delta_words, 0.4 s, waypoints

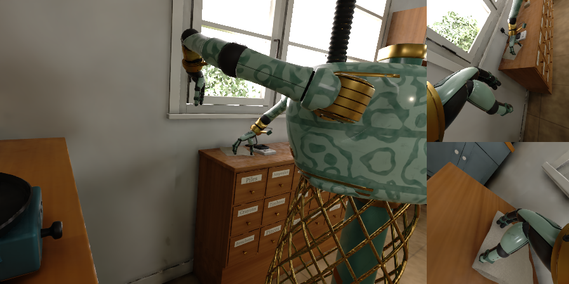R 174 312 1177, -2 100 0, -99 -2 -11, 71, tips 12 -3 104, 18 81 105, 4 81 105. L -46 53 813, 0 100 -1, -12 -1 -99, 46, tips 13 -9 105, 17 -69 105, 3 -69 105. Camera 1088, 2 22 97, 100 -7 0

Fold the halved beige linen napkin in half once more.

R down 4t500500500i500500500m500500500 L away 1 close 1t500500500i500500500m500499500
